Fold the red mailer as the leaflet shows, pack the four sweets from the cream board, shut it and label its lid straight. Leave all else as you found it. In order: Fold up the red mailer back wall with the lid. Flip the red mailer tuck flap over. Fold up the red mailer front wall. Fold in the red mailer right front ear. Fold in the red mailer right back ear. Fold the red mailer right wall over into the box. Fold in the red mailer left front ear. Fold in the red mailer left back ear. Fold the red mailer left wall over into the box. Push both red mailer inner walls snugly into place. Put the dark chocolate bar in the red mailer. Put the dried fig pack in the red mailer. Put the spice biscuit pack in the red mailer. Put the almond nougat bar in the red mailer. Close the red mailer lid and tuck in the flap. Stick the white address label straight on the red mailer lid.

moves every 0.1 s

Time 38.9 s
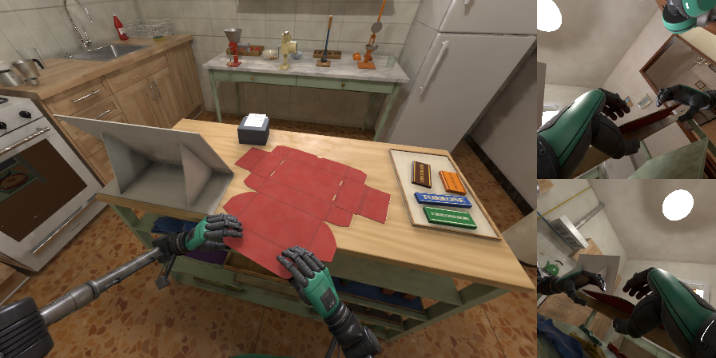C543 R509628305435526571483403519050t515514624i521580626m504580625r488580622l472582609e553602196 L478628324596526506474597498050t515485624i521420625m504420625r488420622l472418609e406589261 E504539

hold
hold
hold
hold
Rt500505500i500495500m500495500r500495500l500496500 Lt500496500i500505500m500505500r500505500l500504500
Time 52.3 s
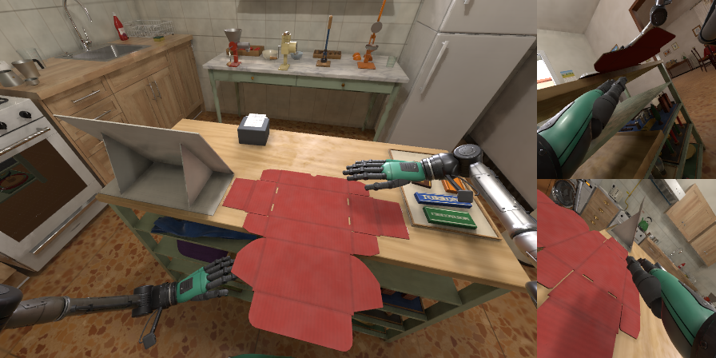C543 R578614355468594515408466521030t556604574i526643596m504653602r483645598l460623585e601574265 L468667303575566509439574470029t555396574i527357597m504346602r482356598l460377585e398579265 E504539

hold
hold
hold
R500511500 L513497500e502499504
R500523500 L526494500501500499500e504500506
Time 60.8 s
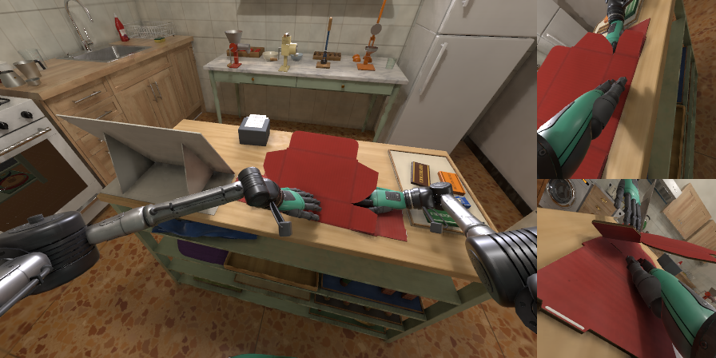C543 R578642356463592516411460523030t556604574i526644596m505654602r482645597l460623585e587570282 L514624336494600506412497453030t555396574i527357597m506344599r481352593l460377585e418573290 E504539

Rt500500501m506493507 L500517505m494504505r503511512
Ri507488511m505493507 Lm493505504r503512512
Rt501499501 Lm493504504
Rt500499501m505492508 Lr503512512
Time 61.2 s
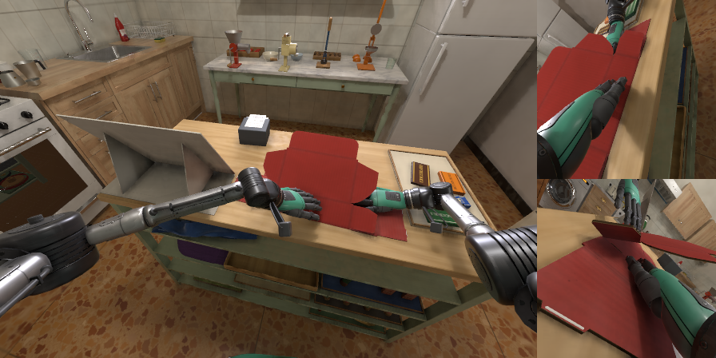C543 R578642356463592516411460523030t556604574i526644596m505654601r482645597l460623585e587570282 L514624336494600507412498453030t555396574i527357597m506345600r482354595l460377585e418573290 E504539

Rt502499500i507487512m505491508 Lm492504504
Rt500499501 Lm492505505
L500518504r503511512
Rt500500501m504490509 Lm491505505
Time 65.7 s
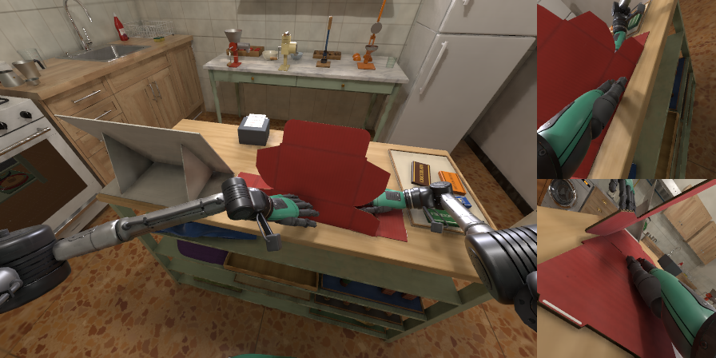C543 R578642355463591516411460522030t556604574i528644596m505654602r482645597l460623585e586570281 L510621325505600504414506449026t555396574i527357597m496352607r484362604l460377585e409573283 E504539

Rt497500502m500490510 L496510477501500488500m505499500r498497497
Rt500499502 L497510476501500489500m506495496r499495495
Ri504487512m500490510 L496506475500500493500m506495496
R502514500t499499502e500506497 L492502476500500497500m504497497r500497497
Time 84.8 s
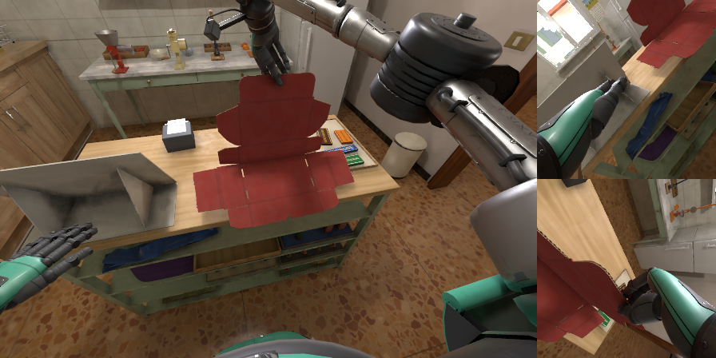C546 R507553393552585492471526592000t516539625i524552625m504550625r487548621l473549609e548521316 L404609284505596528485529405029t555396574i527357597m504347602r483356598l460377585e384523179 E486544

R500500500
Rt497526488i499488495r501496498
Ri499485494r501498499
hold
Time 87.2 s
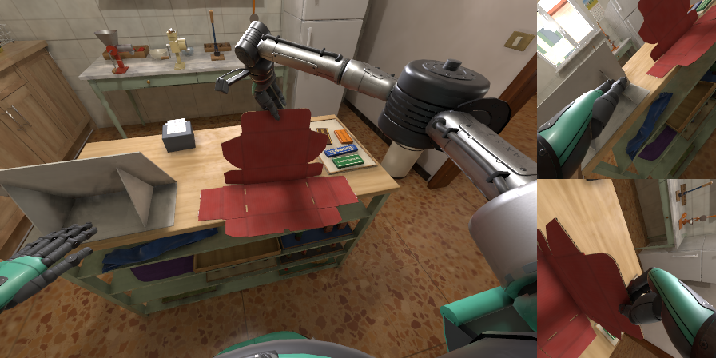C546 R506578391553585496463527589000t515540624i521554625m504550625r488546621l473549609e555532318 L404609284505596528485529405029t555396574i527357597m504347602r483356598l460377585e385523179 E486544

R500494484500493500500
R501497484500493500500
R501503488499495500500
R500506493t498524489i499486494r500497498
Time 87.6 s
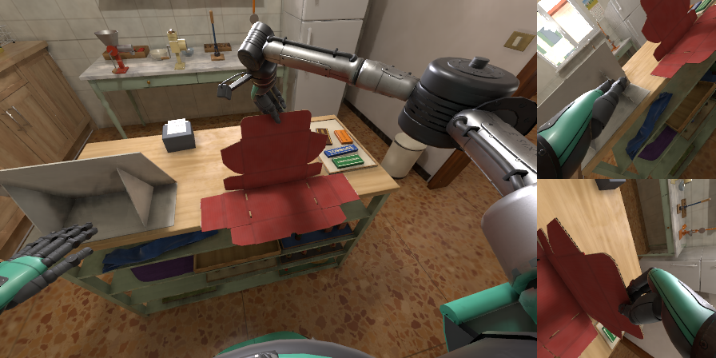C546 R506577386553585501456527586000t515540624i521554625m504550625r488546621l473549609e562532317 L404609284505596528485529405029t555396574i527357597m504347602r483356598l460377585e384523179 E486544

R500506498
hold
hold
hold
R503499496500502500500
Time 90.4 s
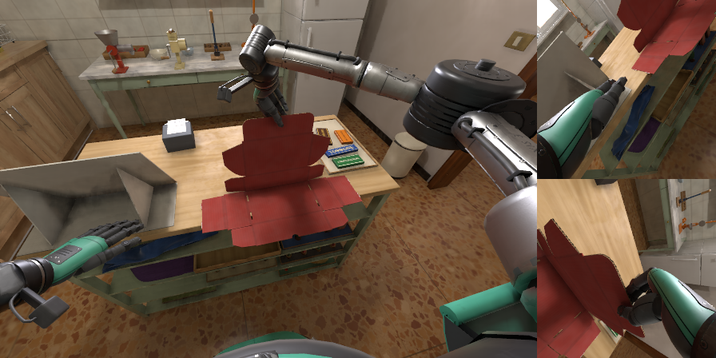C546 R508578383552585498461526588005t515536625i521558625m504554625r488551620l473553609e564532317 L417619295500600504476504403029t555396574i527357597m504347602r483356598l460377585e375533200 E486544

R500498499t500488500i500513500m500513500r500518501l499516500 L525516520488504503500
R495492500499500500500t500490500i500510500m500513500l500512500 L525516521489504503500
R490484500r500509500l500509500 L525515521489505503500
R486477498500500501500i500501500l501505500 L526510522491508502500
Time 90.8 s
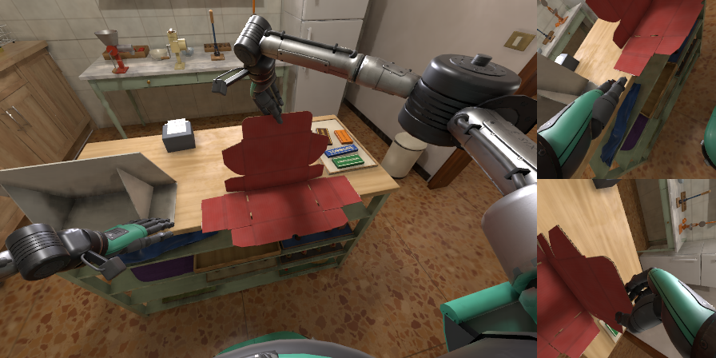C546 R505573383552585498460527588029t515525625i521570625m504569625r488568621l472569609e562531317 L427626303496599487470486406029t555396574i527357597m504347602r483356598l460377585e374548218 E486544

R488473493501499503500 L527504522494512501500e507518539
R502477480503497511500 L524496520499515499500
R518485466505495518500l500501500 L521490517502516498500
R529490456505493522500 L520485515504517497500
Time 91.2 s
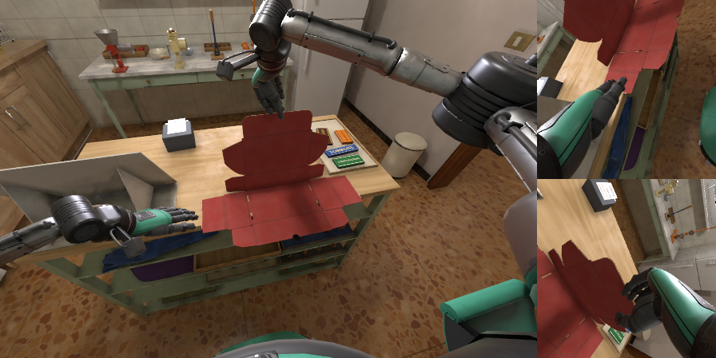C546 R507565373536593505452514587030t515524625i521570625m504569625r488569621l473572609e574530315 L437624311494599486449485415029t555396574i527357597m504347602r483356598l460377585e377553231 E486544

R532494453505492523500e579512465 L520482514506517496500
R527508459502487520500e568512460 L518482514506517495500
R519524467498481516500e553513460 L516483514506518495500
R512536476496478512500 L515484514506518496500
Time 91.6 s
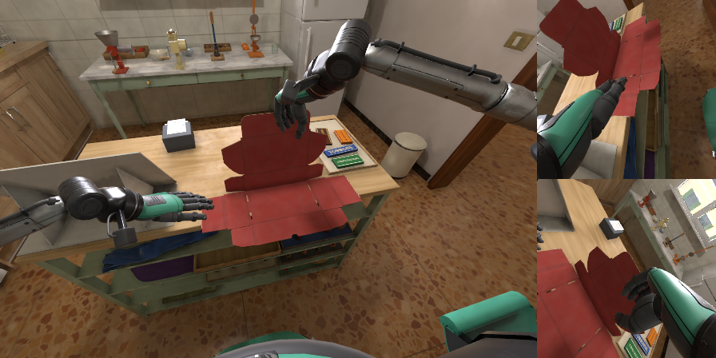C546 R515571358508599512432496574030t515524625i521570625m504569625r488569621l473572609e602535299 L445616318498600496428496431029t555396574i527357597m504347602r483356598l460377585e378554237 E486544

R509542483495476509500 L515484514506517496500
R508545486495475507500 L513486512504514496500
R509545488496475507500 L511489509503511497500
R507539489497479506500 L506494505502506498500
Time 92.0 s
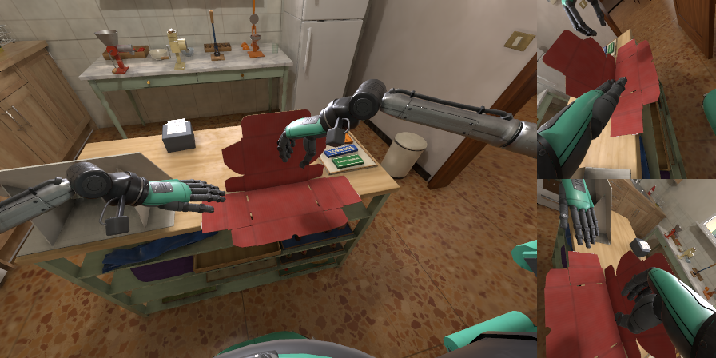C546 R518589351494600506411492546030t515524625i521570625m504569625r488569621l473572609e611540290 L451611323503600502416503446029t555396574i527357597m504347602r483356598l460377585e380555242 E486544

R505530491497484505500 L502498502501502499500
R503517495498491503500
R501506498
hold
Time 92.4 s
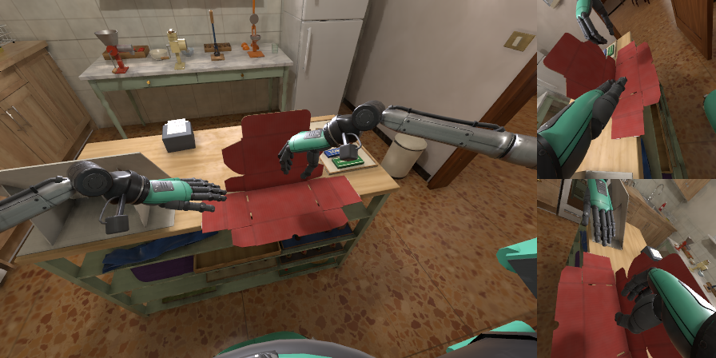C546 R519595349490599504407490536030t515524625i521570625m504569625r488569621l473572609e612543288 L451611323503600502415504447029t555396574i527357597m504347602r483356598l460377585e381555242 E486544

hold
R500500500
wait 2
R499500499
R499500499500499500500
hold
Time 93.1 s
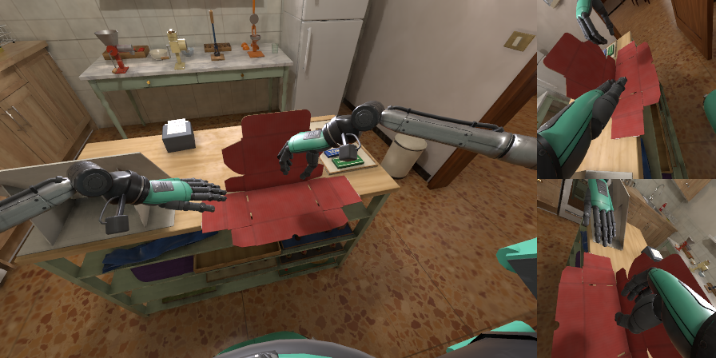C546 R519595349490599503407490535030t515524625i521570625m504569625r488569621l473572609e611543288 L451611323503600502416504447029t555396574i527357597m504347602r483356598l460377585e381555242 E486544

hold
hold
B500495500
B500486499
B499475499
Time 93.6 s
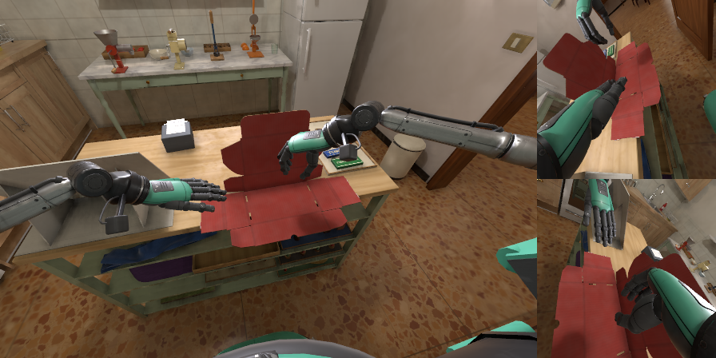C546 R519595349491600504407490535030t515524625i521570625m504569625r488569621l473572609e613543289 L451611323504600502416504447029t555396574i527357597m504347602r483356598l460377585e382555243 E486544

B499465498
B499456498
B499451498
B498450498
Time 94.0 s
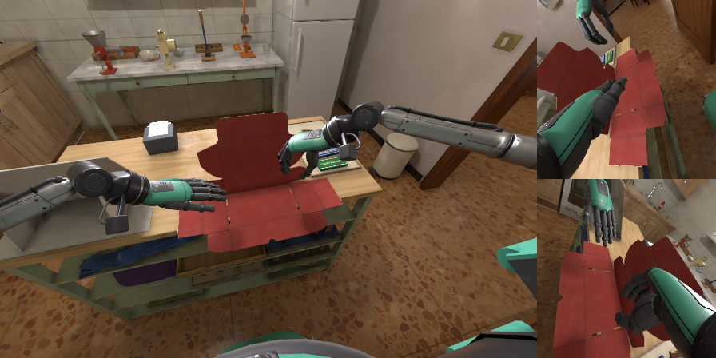C546 R519595349490599503407490535030t515524625i521570625m504569625r488569621l473572609e614543289 L451611323503600502416504447029t555396574i527357597m504347602r483356598l460377585e383555243 E486544

B498451498
B499455498
B499462498
B499471499
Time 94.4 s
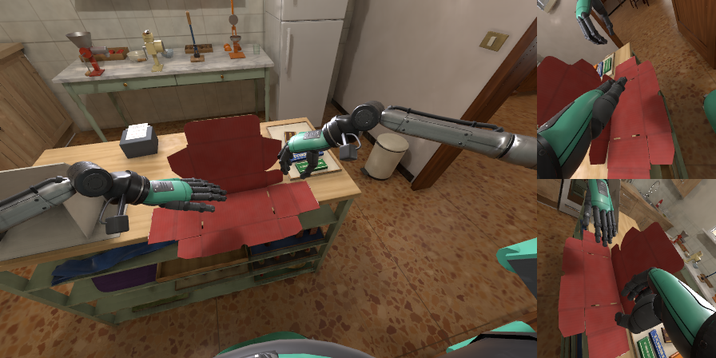C546 R519595349490599503407489535030t515524625i521570625m504569625r488569621l473572609e610543288 L450611323503600502415504447029t555396574i527357597m504347602r483356598l460377585e380555242 E486544

B500482499
hold
hold
L496500499
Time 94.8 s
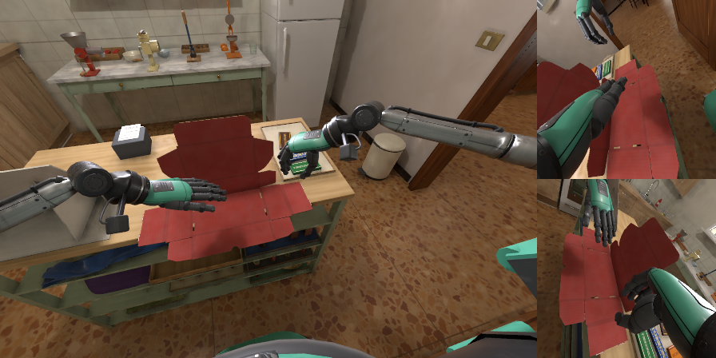C546 R519595349490599503407489535030t515524625i521570625m504569625r488569621l473572609e611543288 L451611323503600502415504447029t555396574i527357597m504347602r483356598l460377585e380555242 E486544

hold
hold
hold
hold
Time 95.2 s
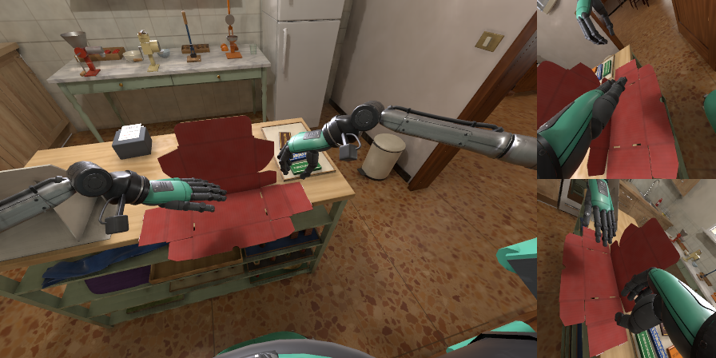C546 R519595349490599503407490535030t515524625i521570625m504569625r488569621l473572609e611543288 L451611323503600502416504447029t555396574i527357597m504347602r483356598l460377585e380555242 E486544

hold
hold
Lt506504502i499502503m500501500
Lt521524515i499512512m501509508r500512511l501503504
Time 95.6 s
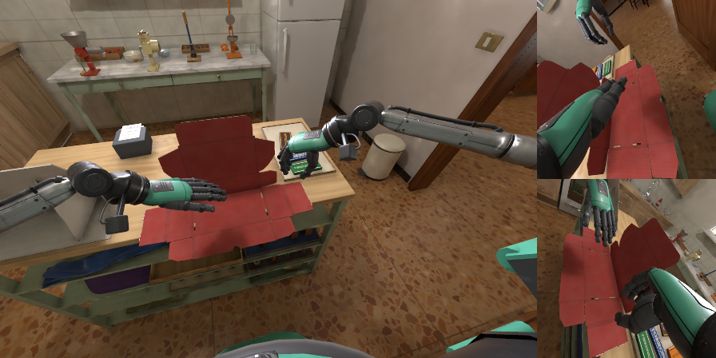C546 R519595349490599503407490535030t515524625i521570625m504569625r488569621l473572609e612543288 L451611323503600502416504447029t557397575i527357597m504347603r483356598l460377585e381555242 E486544

Lt519554533i498524520m501522516r502557523l503525516
Lt492580545i497532522m502537520r506594498l513566511
Lt447589535i498523514m501536514r507585456l517577477
Lt443565516i499514507l512553460
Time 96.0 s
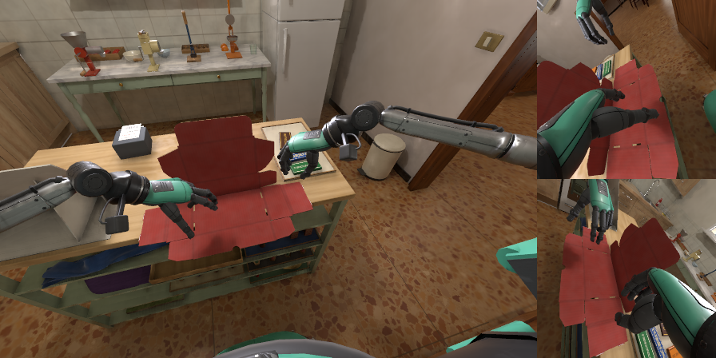C546 R519595349490599503407490535030t515524625i521570625m504569625r488569621l473572609e611543288 L451611323503600502416504447075t557477622i524388622m506384624r489451598l470445595e381555242 E486544

Lt464535501l508517466
Lt489514497r501501492l504501487
Lt493505498r500499496l501500495
Rt502501500i500502500 Lr500499497l501499498
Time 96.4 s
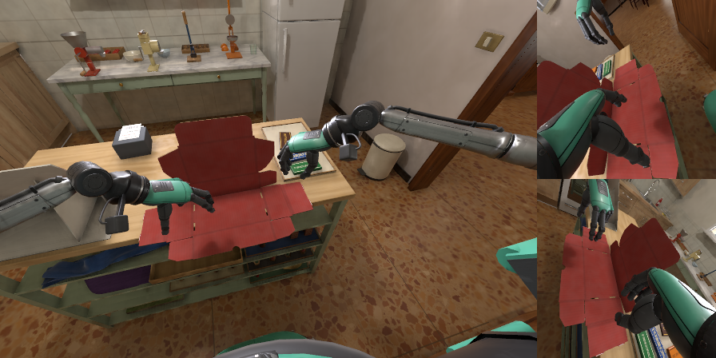C546 R519595349490599503407490535030t515524625i521570625m504569625r488569621l473572609e611543288 L451611323503600502416504447096t519512623i524394624m506393625r490460568l479462561e381555242 E486544

Rt522509499i500516501m500510503r500503501 Lt496500500
Rt544530488i503546493m499531504r499516503l497508499
Rt548549472i504558482m500562493r497543498l492525495
Rt527560459i504549476m500570475r496558486l490536487
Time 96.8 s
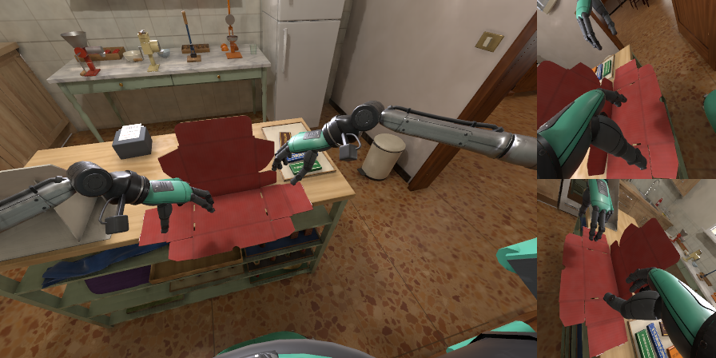C546 R519595349490599503407490535043t559551614i524613620m504604629r486589624l469582608e611543288 L451611323503600502416504447096t515512623i524394624m506393625r490460566l479461560e381555242 E486544

Rt498552460i503528479r497551478l491539479
Rt486532475i501513487l495525482
Rt490512491i501506493m500506493r499512490
Rt494504499r499507493l499504495
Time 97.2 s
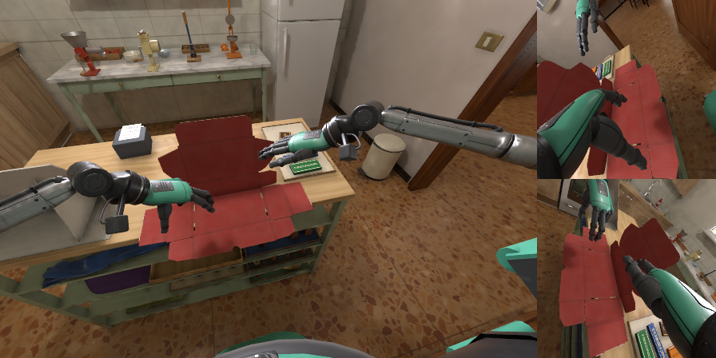C546 R519595349490599503407490535030t559602575i526642598m504652604r483640603l460620588e611543288 L451611323503600502416504447096t515512623i524394624m506393625r490460566l479461560e381555242 E486544

E505501
Rt497501501 E524502
Rt499501499 E548504
Rt499501499 E565505
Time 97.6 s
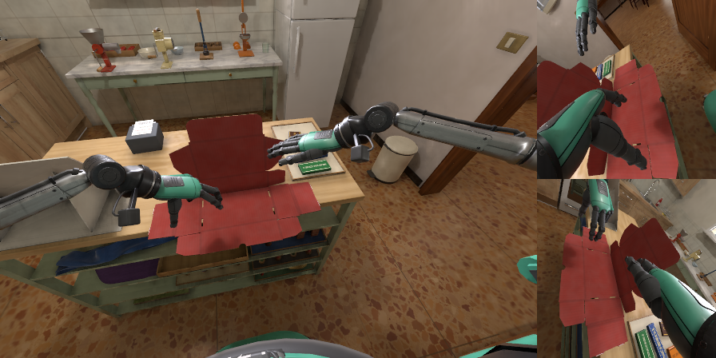C546 R528595347491599504410490542030t556603575i527643597m504653602r482645598l460622585e616543279 L458611327503600502412504454096t515512623i524394624m506393625r490460566l479461560e382555252 E490544

Rt501500499 E560504
Rt501500500
Rt499500500
Rt499500500
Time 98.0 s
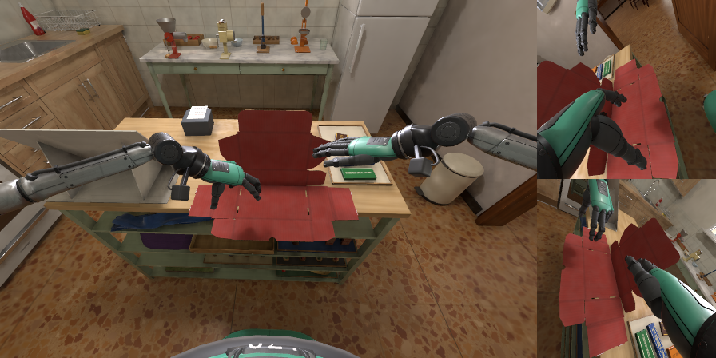C547 R551595339492599506420490560030t557603575i527643597m504653602r482645598l460622585e623542255 L479610333504600501404504472096t515512623i524394624m506393625r490460566l479461560e389554275 E502545

Rt498501500
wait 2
Rt501500500
hold
Rt499500500e499509499
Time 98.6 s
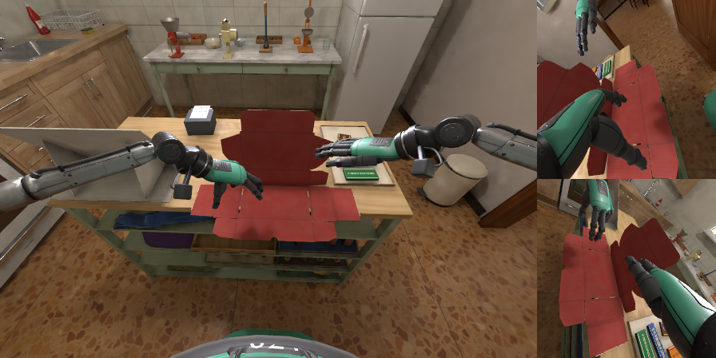C547 R552595339492599506421490560029t556604574i527643597m504653602r482645598l460622585e623542254 L479610333504600501404504473096t515512623i524394624m506393625r490460566l479461560e389554276 E502545

Rt497501500e498516498
Re497518498
Rt499501500e497519497
Rt502499500e496520498
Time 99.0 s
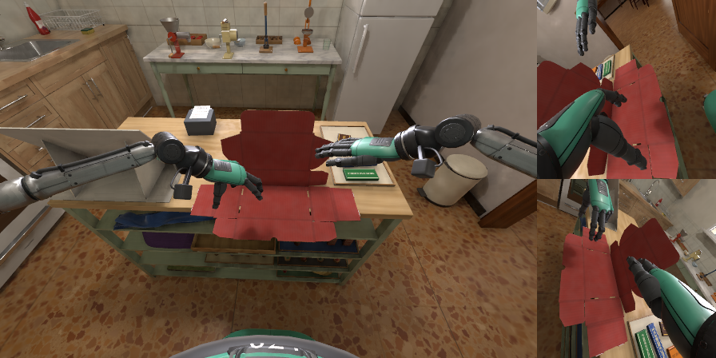C547 R552595339492599506421490560028t554605575i527643597m504653602r482645598l460622585e622550253 L479610334504600501404504473096t515512623i524394624m506393625r490460566l479461560e389554276 E502545

Re494522498
Re493524498
Rt499501500e491526498
Rt501500500e488529499
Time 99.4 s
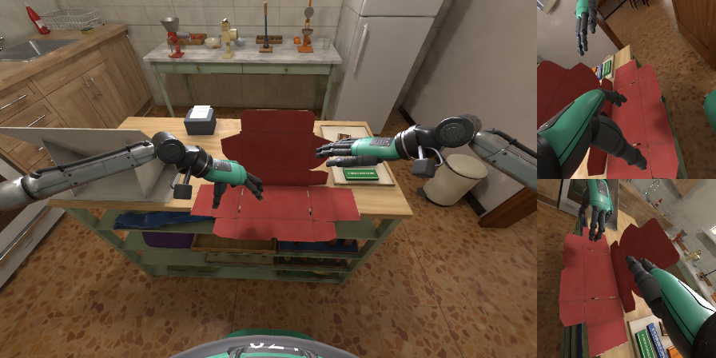C547 R552595339491599506421489560029t556604575i527643597m504653602r482645598l460622585e620560252 L479610333504600501404504473096t515512623i524394624m506393625r490460566l479461560e389554276 E502545

Rt500500499e485530499
Rt499500500e482532499
Re479533500
Re475534501
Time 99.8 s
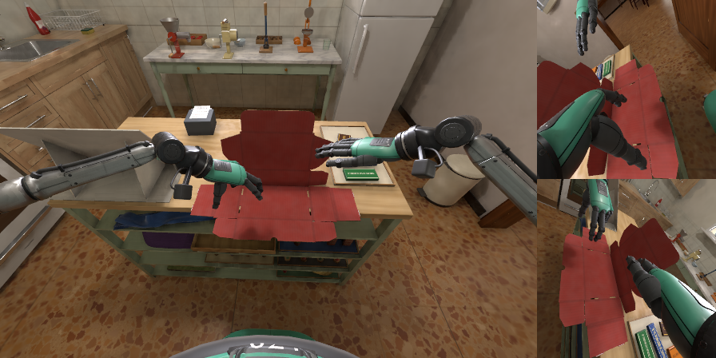C547 R552595339491599506421489560029t555604574i527643597m504653602r482645598l460622585e612573252 L479610334504600501404504473096t515512623i524394624m506393625r490460566l479461560e389554276 E502545

Re471534503
Re476525503
hold
hold
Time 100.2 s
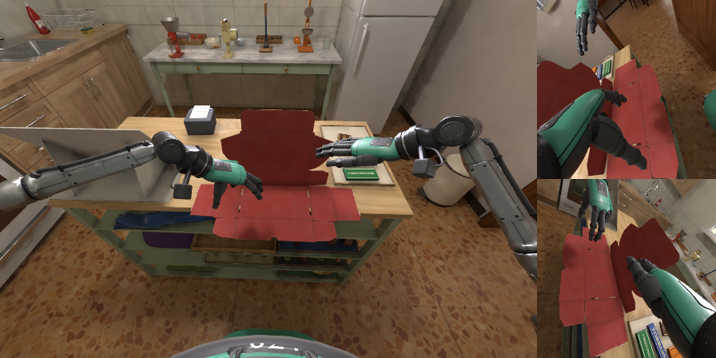C547 R552595339491599506421489560029t555604574i527643597m504653602r482645598l460622585e603583252 L479610333504600501404504473096t515512623i524394624m506393625r490460566l479461560e389554276 E502545

hold
hold
Le502513496
Le505523493
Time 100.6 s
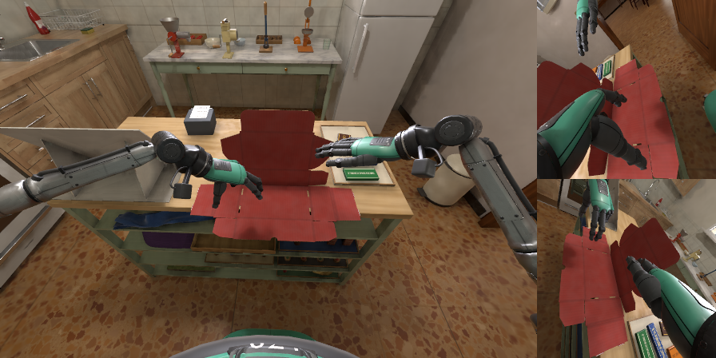C547 R552595339492599506421490560029t555604574i527643597m504653602r482645598l460622585e603583252 L479610333504600501404504473096t515512623i524394624m506393625r490460566l479461560e389556275 E502545

Le507527491
Le508526492
Le510527491
Le512528491
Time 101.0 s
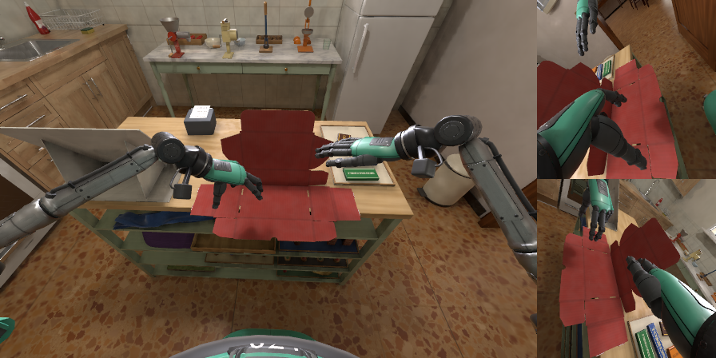C547 R552595339492599506421490560029t555604574i527643597m504653602r482645598l460622585e603583252 L479610333504600501404504473096t515512623i524394624m506393625r490460566l479461560e393568272 E502545

Le515528491
Le518529490
Le521529490
Le520525492
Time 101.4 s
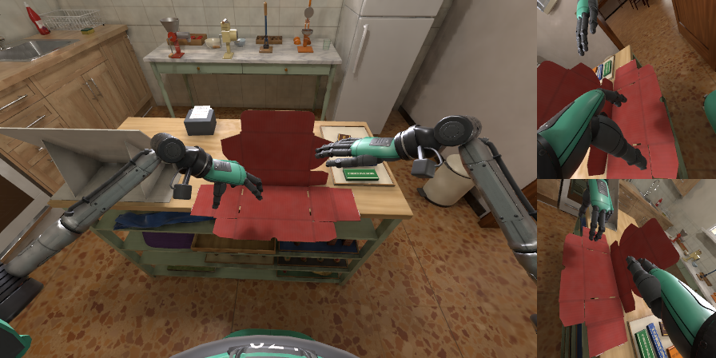C547 R552595339492599506421490560029t555604574i527643597m504653602r482645598l460622585e603583252 L479610333504600501404504473096t515512623i524394624m506393625r490460566l479461560e400580267 E502545

hold
hold
hold
R496510492501501502500 L503501504t500494501i500510501m500506500
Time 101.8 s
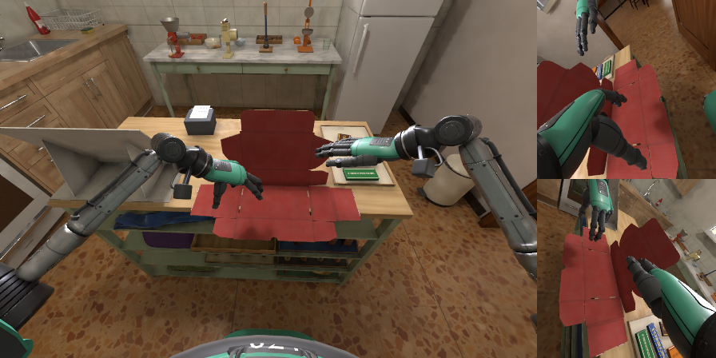C547 R552595339491599506421489560029t555604574i527643597m504653602r482645598l460622585e603583252 L479610334504600501404504473096t515512623i524394624m506393625r490460566l479461560e403583266 E502545

R493521483502502505500 L508502509500501501500t500488501m500512500
R490530476502503507500 L513502514500502501500t500493501i500508501
R488535472503503509500e492517453 L515503517500502501500t500496501i500504501m500505500
R486537469503503509500 L516504520500502501500i500502500m500502500
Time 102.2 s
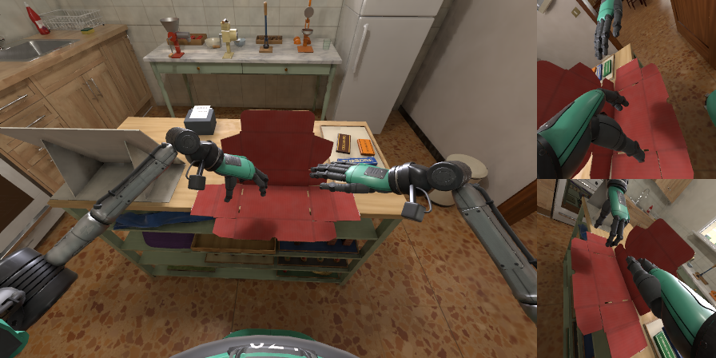C547 R547609328480597511425478563029t555604574i527643597m504653602r482645598l460622585e602589237 L485612340502600500403502475083t515503626i524405626m506405625r490460566l479461560e408584272 E502545

R486537469503503509500 L517505521i500501500
R486538469503503509500 L517505521500502501500t500500499
R487538469503504509500 L517505521
R487538470503504509500 L517506520501502501500t500495501i500504501m500504500r500500499l500500499
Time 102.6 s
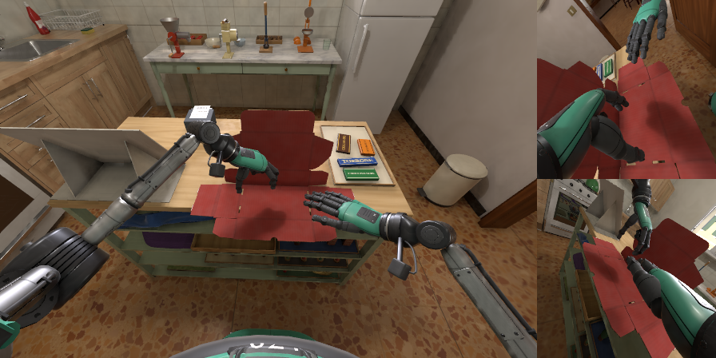C547 R540624315468593517433465565029t555604574i527643597m504653602r482645598l460622585e596592215 L492614349501600500402501478082t515502625i524406625m506406625r490460566l479461560e418583280 E502545

R487537470503503509500 L516508520501502501500t500499500i500501500m501500500r500500499l500500499
R487537470503503509500e479500464 L513513517t500496500i500502500m500502500
R487537470502503509500e476499467 L509518514t500490501i500504500m500505500r500500498l500500498
R486538469502503509500 L504522509500501500500t500501499i500498500m500499500r500500501l500500501
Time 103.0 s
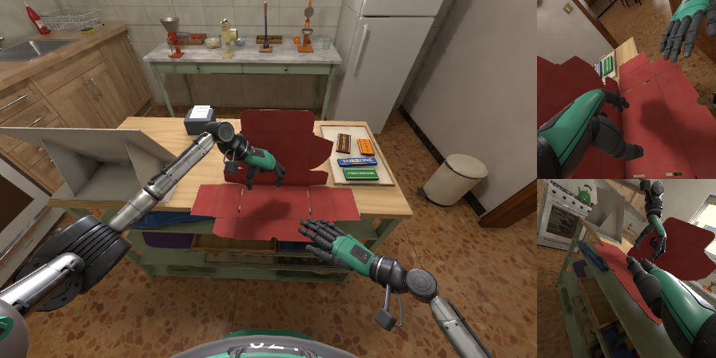C547 R534640303457587522441454567029t555604574i527643597m504653602r482645598l460622585e587592199 L497621356500600500402500480070t515495626i524410626m506410625r490460565l478461558e426582285 E502545

R486538470503503509500 L501523507r500500501
R484538474503503507500 L501525504
R481536480502502506500 L500524504
R477534489501501504500 L500521503
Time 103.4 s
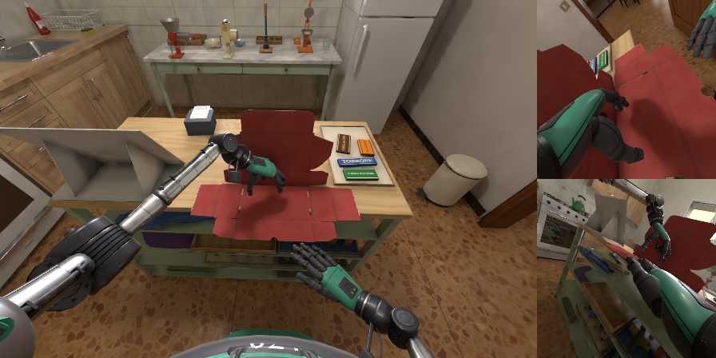C547 R527656293449581527450446567029t555604574i527643597m504653602r482645598l460622585e575593192 L497631358500600500402500481080t515501624i524406626m506406625r490460566l478461560e430583285 E502545

R474530499 L500517502
R474524507e491512516 L500513501
R477519513e498511520 L500510500
R482511518e497510520 L500509500
